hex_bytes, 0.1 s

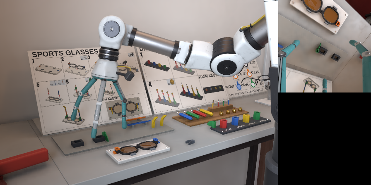R -127 312 833, -17 98 -10, -83 -20 -51, 175, tips 0 -95 200, 82 47 200, -82 47 200. Camera 369, 0 24 97, 100 0 0

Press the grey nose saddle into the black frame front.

8807707EE82180C6A51CD8008008007F67F380480A7F3804
